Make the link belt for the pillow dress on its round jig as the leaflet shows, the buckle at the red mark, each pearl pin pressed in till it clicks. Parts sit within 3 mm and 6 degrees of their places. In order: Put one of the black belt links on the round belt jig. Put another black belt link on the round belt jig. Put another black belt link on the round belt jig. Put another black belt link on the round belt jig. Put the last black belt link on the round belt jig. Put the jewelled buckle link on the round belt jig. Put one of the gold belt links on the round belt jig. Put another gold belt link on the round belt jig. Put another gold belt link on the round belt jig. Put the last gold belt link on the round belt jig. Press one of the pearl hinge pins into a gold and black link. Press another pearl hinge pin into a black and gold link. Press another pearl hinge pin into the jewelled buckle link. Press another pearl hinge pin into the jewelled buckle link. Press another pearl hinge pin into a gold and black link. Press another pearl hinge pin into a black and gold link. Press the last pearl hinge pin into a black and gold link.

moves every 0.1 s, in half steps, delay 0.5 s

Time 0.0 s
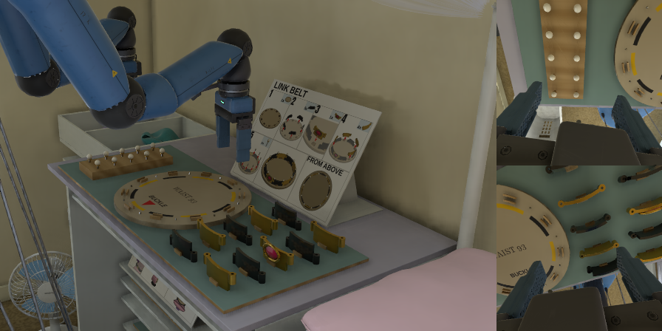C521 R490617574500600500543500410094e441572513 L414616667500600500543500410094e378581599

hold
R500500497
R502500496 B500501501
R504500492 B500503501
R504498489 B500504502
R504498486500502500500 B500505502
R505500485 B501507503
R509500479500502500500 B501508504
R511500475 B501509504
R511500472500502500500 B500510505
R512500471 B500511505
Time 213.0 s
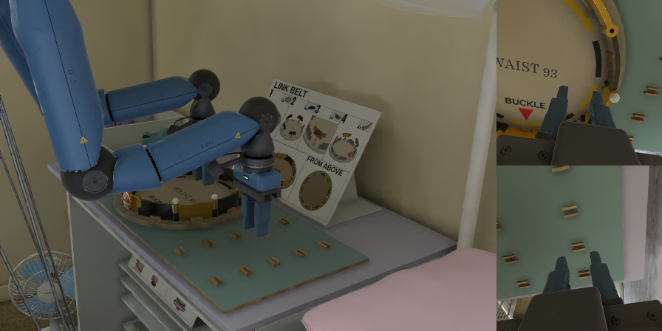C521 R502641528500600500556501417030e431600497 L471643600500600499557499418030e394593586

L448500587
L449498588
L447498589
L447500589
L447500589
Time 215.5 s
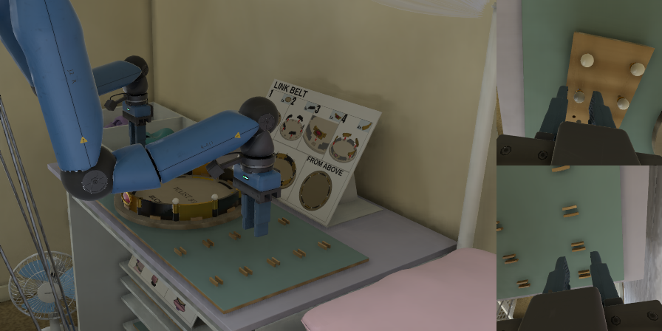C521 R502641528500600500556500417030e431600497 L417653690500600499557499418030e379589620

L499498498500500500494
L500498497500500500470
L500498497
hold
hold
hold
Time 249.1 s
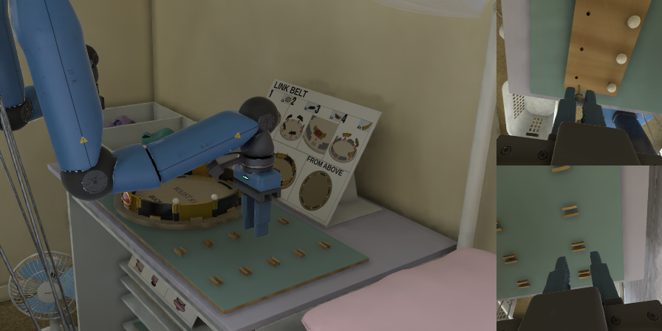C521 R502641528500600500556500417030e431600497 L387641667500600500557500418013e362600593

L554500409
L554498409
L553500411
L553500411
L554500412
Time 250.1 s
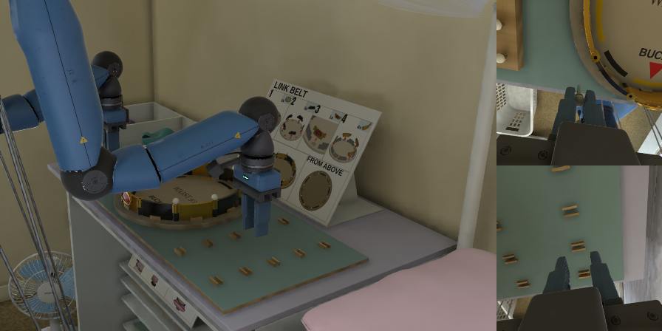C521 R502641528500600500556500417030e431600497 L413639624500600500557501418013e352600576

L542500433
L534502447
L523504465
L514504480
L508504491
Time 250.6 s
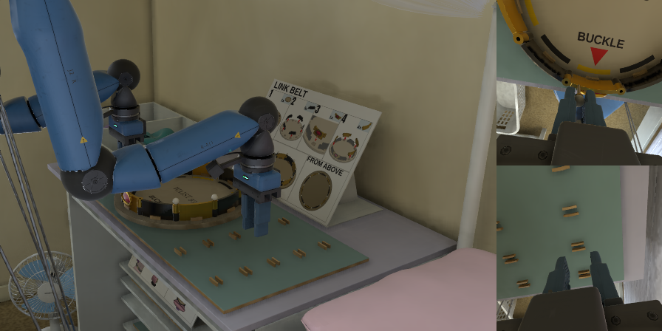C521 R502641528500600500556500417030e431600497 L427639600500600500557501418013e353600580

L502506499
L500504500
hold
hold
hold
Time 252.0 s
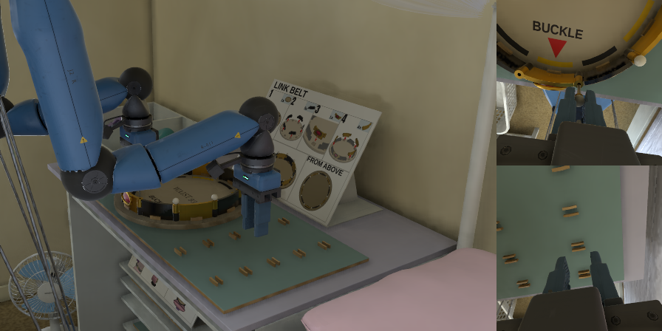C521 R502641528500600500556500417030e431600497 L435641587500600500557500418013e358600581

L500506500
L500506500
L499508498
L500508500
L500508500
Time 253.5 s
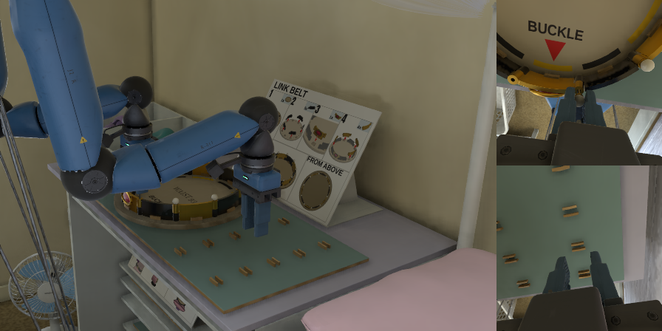C521 R502641528500600500556500417030e431600497 L435646587500600500557500418013e357600581

L500510500
L500510500
L500510500
L500508500
L500508500
L499510498
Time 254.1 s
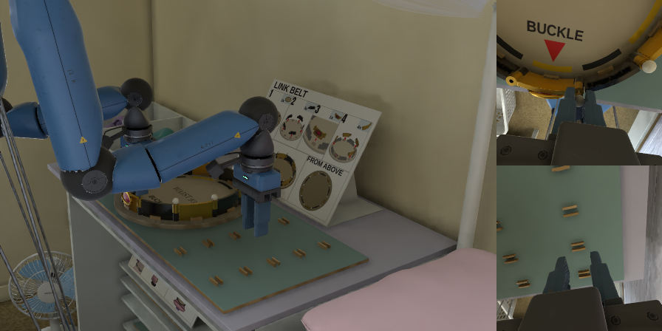C521 R502641528500600500556500417030e431599497 L435647587500600500557500418013e357600581

L499510498
L500510500
L500510500
L500508500
L499508498
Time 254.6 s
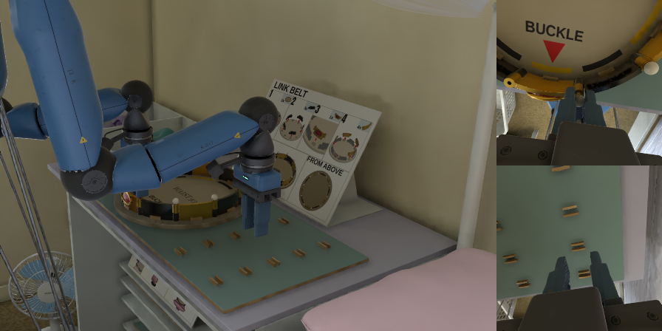C521 R502641528500600500556500417030e431600497 L435648587500600500557500418013e357600581

L499510498
L500510500
L498510501
L497512500
hold
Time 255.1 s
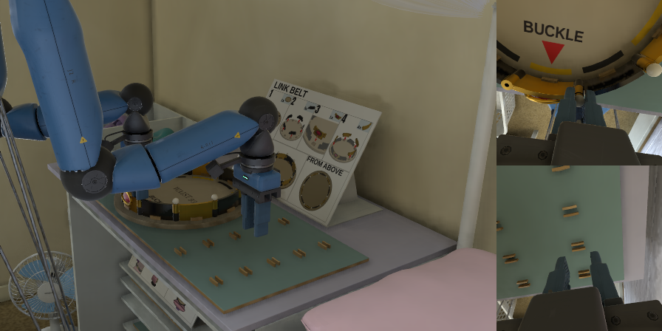C521 R502641528500600500556500417030e431600497 L435649587500600500557500418013e357600581

L497514500
hold
hold
hold
hold
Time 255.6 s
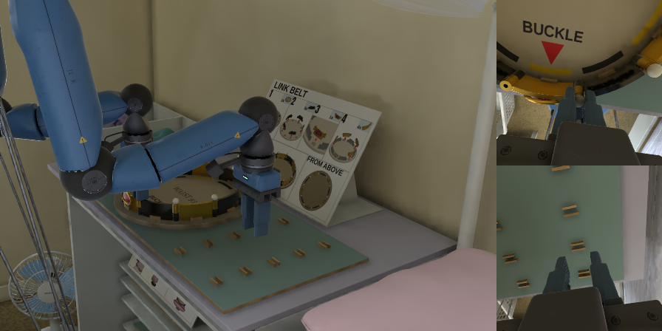C521 R502641527500600500556501417030e431599497 L436650587501600500557499418013e357600581

hold
hold
L501500502500500500500
hold
hold
hold
L500500500
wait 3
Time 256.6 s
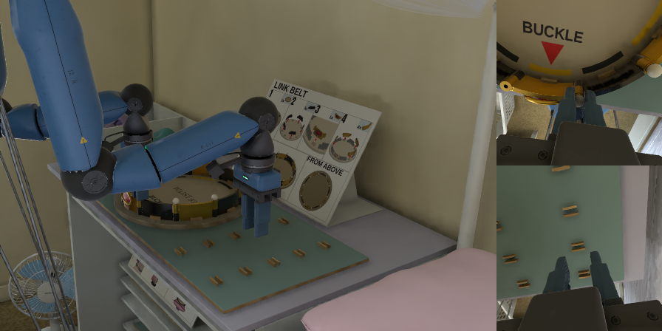C521 R502641528500600500556500417030e431600497 L436650588501600500557499418013e356601581

hold
L500500500500500500515
L500500500500500500510
hold
hold
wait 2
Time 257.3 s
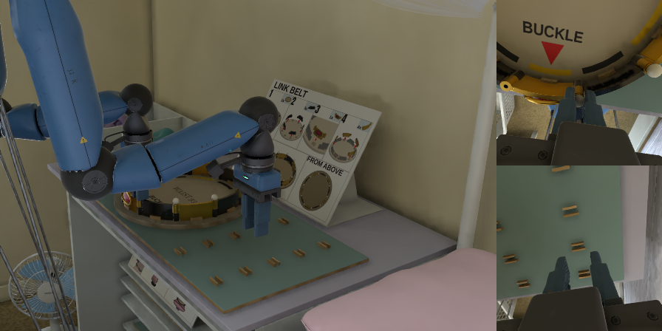C521 R502641528500600500556500417030e431600497 L436650588501600500557499418013e356600581

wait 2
L497494500
L497486500
L497478500
L498472501
L496474508
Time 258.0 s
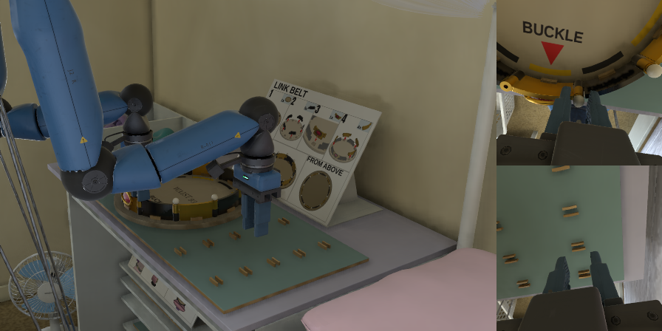C521 R502641528500600500556500417030e431600497 L436650588501600500557499418023e356600581

L492482515501500502507
L482492528
L472498545
L464500562
L457500573500500500500
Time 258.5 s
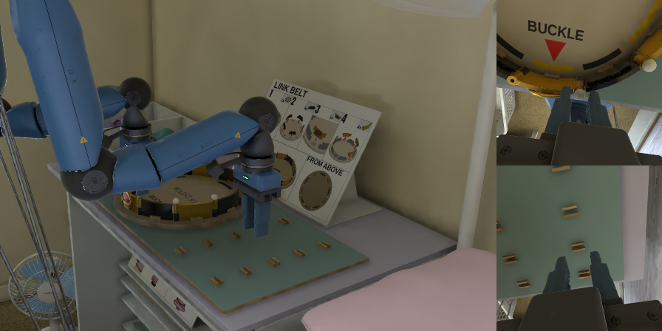C521 R502641528500600500556500417030e431600497 L435645588501600500557499418023e356600581

L452500580
L451500581
L449500582
L449498582
L452498583
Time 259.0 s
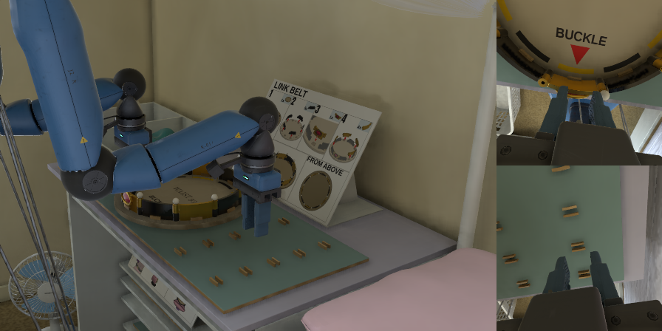C521 R502641528500600500556501417030e431600497 L429643598500600500557500418030e353600580

L452500583
L451500584
L451500584
L452500583
L454502579
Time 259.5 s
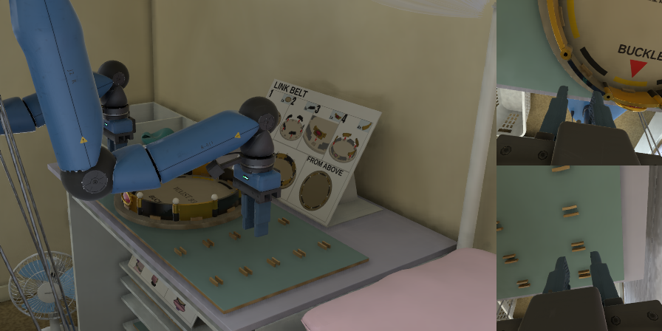C521 R502641528500600500556501417030e431600497 L416643620501600499557499418030e351600576

L462506566
L470514554
L480522538
L488526523
L495528510
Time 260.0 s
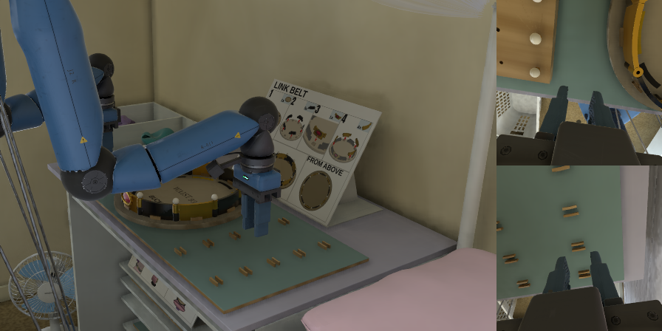C521 R502641528500600500556501417030e431600497 L402643643501600499557499418030e357600579

L498530501
L500528500
L500520500
L500514500
L500510500
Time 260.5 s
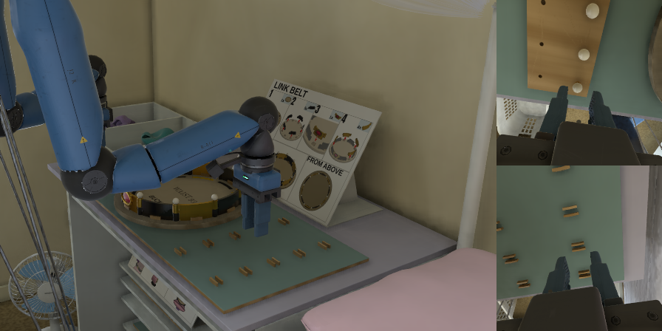C521 R502641528500600500556500417030e431600497 L395648656500600500557499418030e360600585

hold
hold
hold
L500502497500500500494
L500502497500500500470
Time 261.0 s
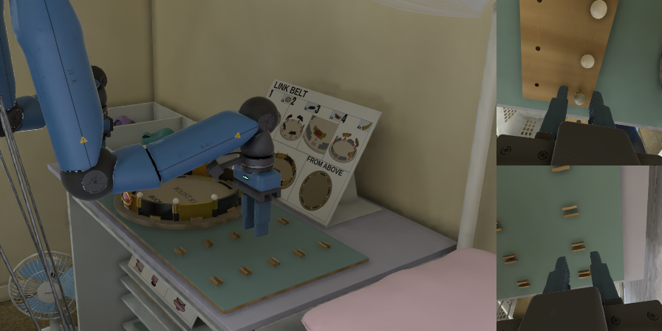C521 R502641528500600500556500417030e431600497 L395654656500600500557500418030e360600584

hold
hold
hold
hold
hold
L500496500
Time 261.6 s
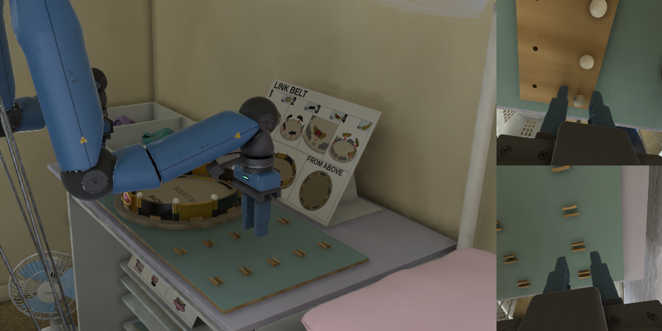C521 R502641528500600500556500417030e431600497 L395655656500600500557500418023e360600584

L500492500
L500486500
L500480500
L500476500
L500472500
L500466500
L500460497
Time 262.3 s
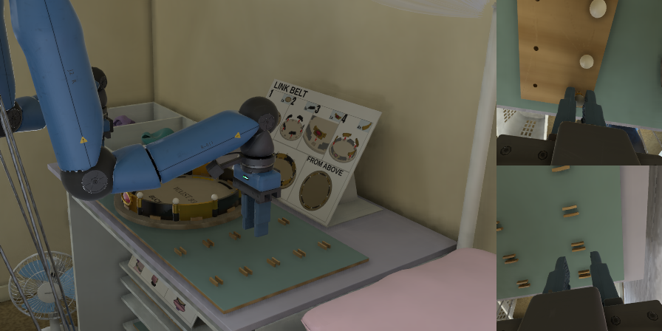C521 R502641528500600500556500417030e431600497 L395654656500600500557500418013e360600584

L504462489
L512466477
L525474455
L535482436
L543490424
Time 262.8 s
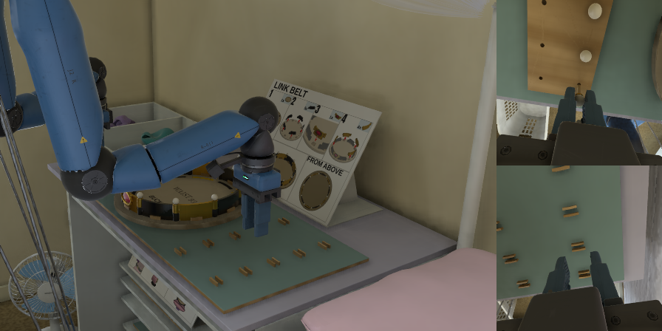C521 R502641528500600500556500417030e431600497 L395647656500600500557500418013e360600585

L547498416
L548500415
L548500415
L548502415
L546502419
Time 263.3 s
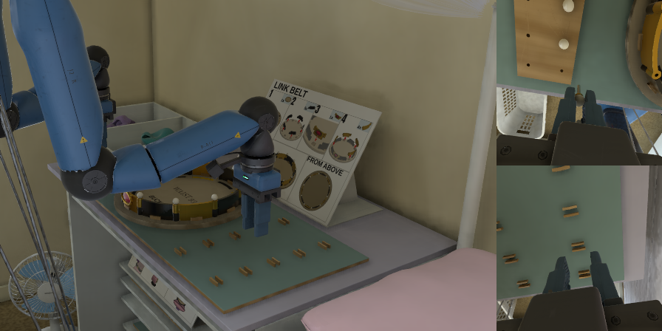C521 R502641528500600500556500417030e431600497 L400639646500600500557500418013e358600581

L543502421
L540502429
L530504449
L519508470
L510508487
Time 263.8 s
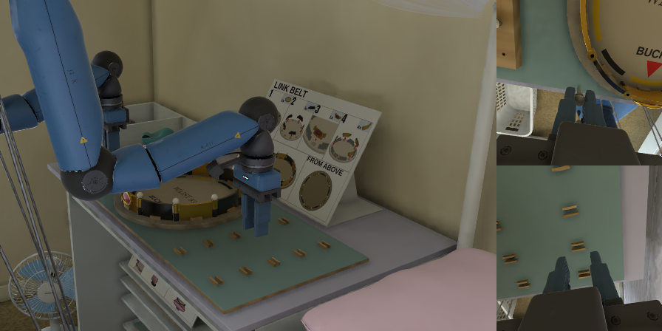C521 R502641528500600500556500417030e431600497 L413638623500600501557501418013e352600576

L503508495
L500504500
hold
hold
hold
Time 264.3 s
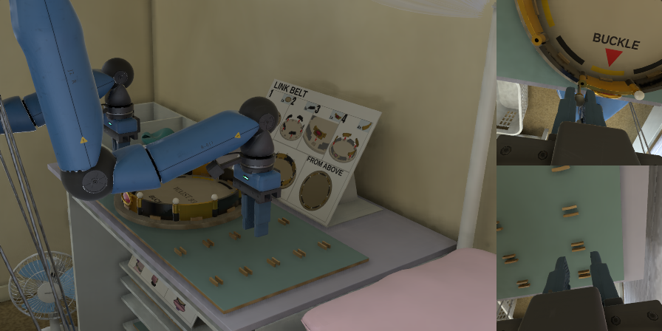C521 R502641528500600500556500417030e431600497 L422640607500600500557500418013e350600578

L500500500
hold
L499502498
hold
L500502500
L500502500
L500504500
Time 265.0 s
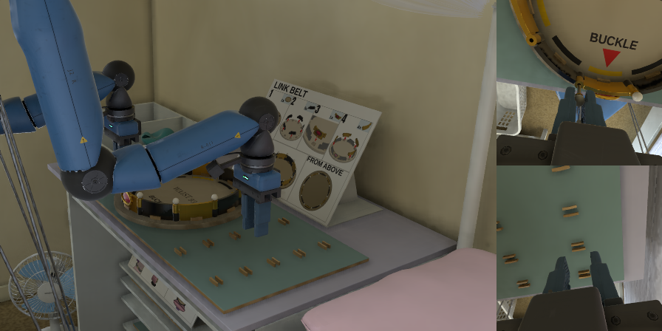C521 R502641528500600500556501417030e431600497 L422641607500600500557500418013e350600578

L499504498
L499504498
L499506498
L500508500
L500508500
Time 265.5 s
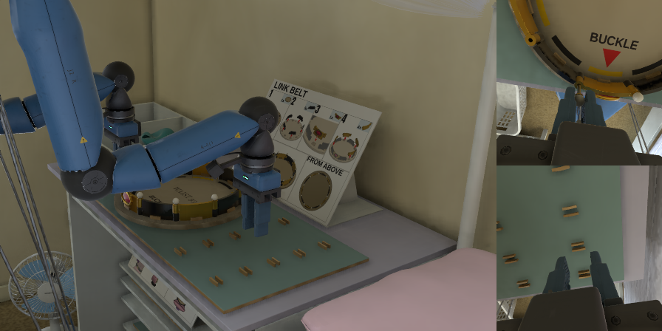C521 R502641528500600500556500417030e431600497 L422641606500600500557500418013e350600578

L500508500
L500508500
L500508500
L498508501
L498508501
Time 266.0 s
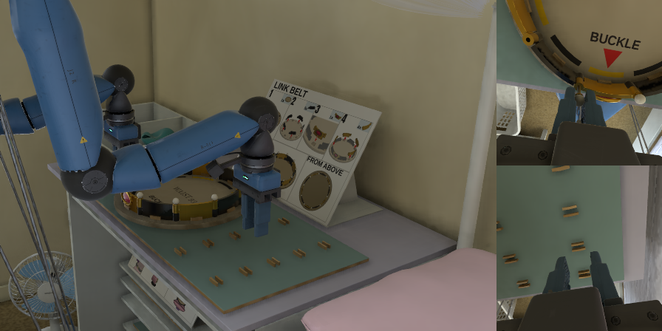C521 R502641528500600500556500417030e431600497 L422643606500600500557500418013e349600578

L500508500
hold
hold
hold
L500504500
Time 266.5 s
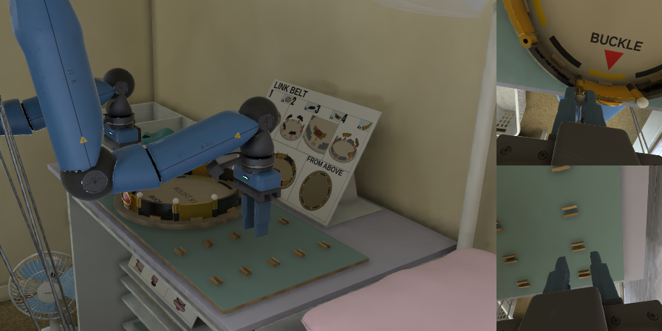C521 R502641528500600500556501417030e431599497 L422645606500600500557500418013e349600577

L500508500
L500508500
L500510500
L500510500
L500510500
L500510500
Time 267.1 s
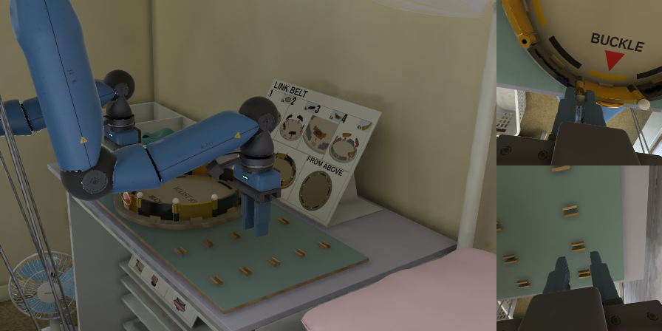C521 R502641528500600500556500417030e431600497 L422646606500600500557500418013e349600577

hold
L499508498
L499510498
L500510500
L500510500
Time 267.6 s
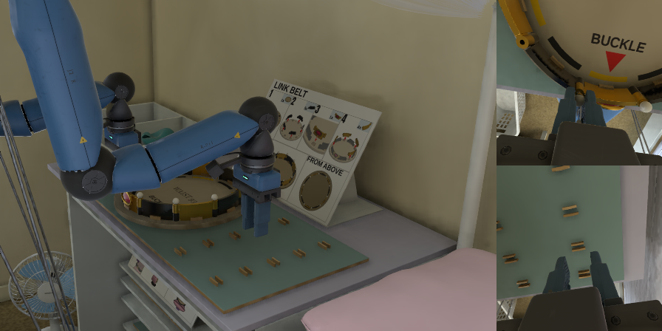C521 R502641528500600500556501417030e431600497 L422648606500600500557500418013e349600577

L500510500
hold
L499508498
L499510498
L500510500
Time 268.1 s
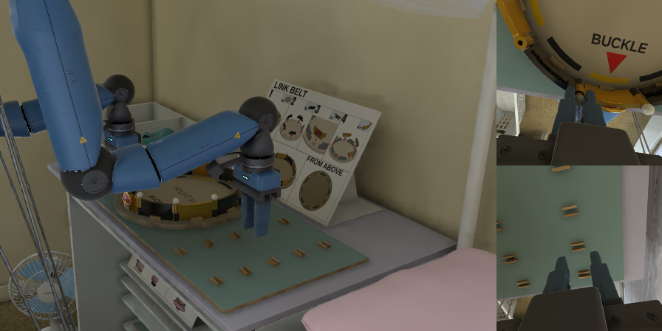C521 R502641528500600500556500417030e431600497 L422649606500600500557500418013e348600577

L500512500
hold
L499514498
hold
hold
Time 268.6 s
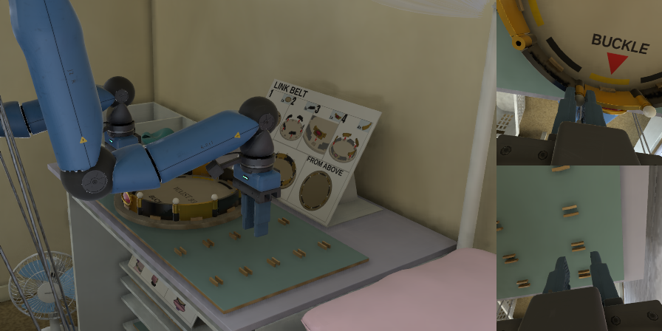C521 R502641528500600500556500417030e431599497 L422650606500600500557500418013e348600577

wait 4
L501500502500500500500
hold
hold
hold
L500500500
hold
hold
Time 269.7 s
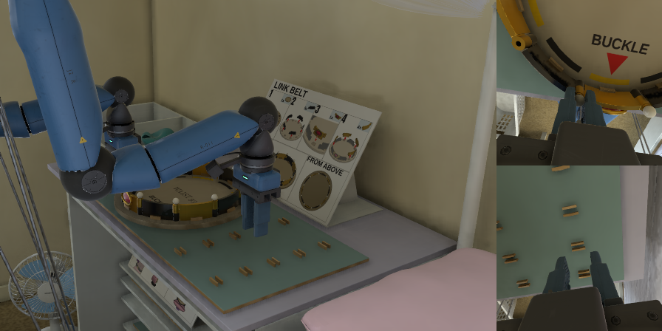C521 R502641527500600500556501417030e431600497 L422650606501600500557500418013e348600577

hold
hold
L500500500500500500514
L500500500500500500510
hold
hold
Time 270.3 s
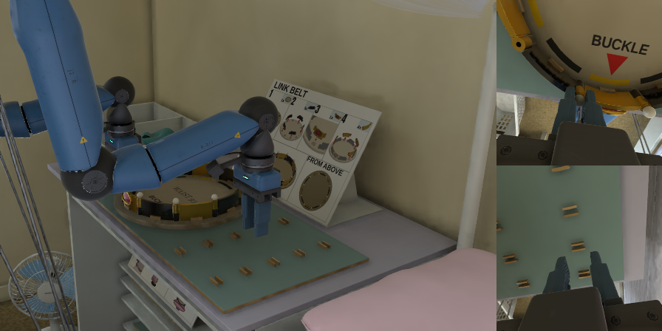C521 R502641528500600500556500417030e431600497 L422650606500600500557500418013e348600577

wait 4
L499494498
L497486497498500501500
L499478498
L498472501
L496472511
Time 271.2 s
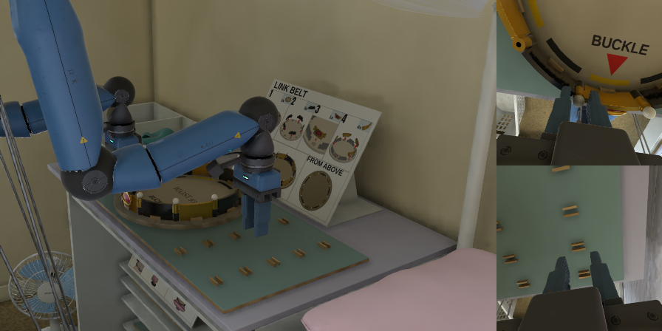C521 R502641528500600500556500417030e431600497 L422650607500600500557500418023e348600577

L492478528500500500507
L486488551
L480496572
L474498587
L471498596
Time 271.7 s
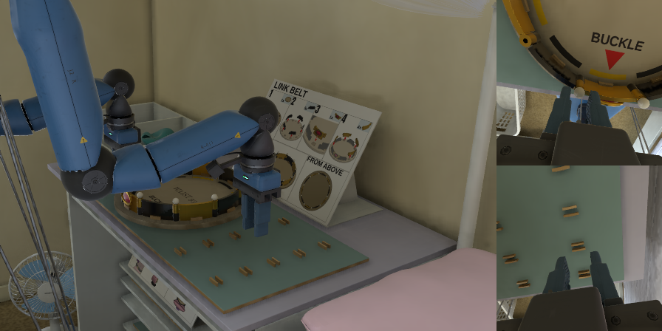C521 R502641528500600500556501417030e431600497 L422645607500600500557500418023e349600577

L471500598
L469502597
L469500597
L469500597
L473506591
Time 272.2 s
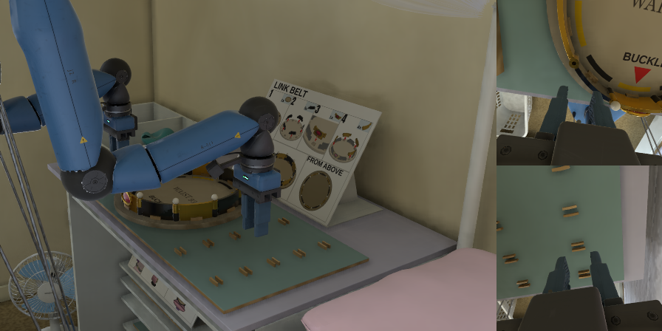C521 R502641528500600500556501417030e431600497 L417642625500600499557499418030e353600578

L476512580
L484520558
L490528537
L496532517
L498530504
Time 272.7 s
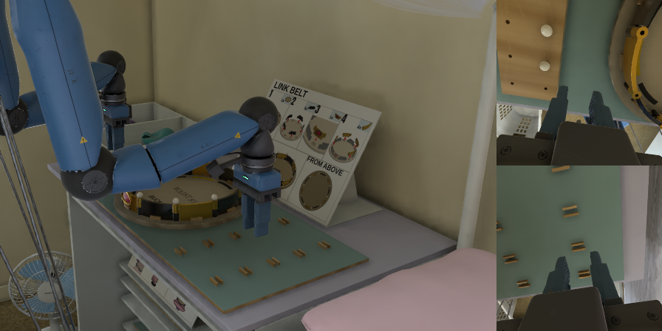C521 R502641528500600500556501417030e431600497 L409643651500600499557499418030e362600587

L500526500
L500522500
L500516500
L499510498
hold
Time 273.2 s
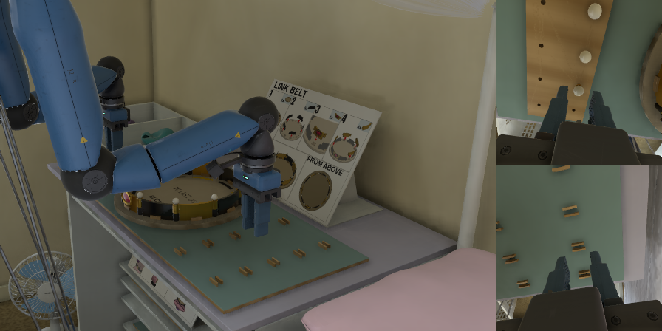C521 R502641528500600500556500417030e431600497 L405650663500600499557499418030e366599594

L500500500
hold
hold
L500502500500500500496
L500504500500500500492
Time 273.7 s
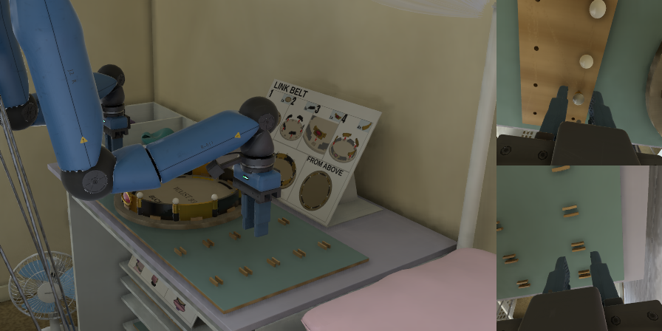C521 R502641528500600500556500417030e431600497 L405654663500600500557500418030e365599594

L500504500
L498504501
hold
hold
L500500500500500500478
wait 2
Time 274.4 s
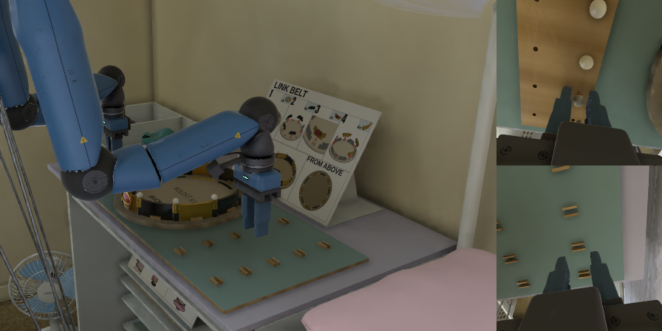C521 R502641528500600500556500417030e431600497 L405655663500600500557500418022e365599594

hold
hold
hold
L500496497
L500490497
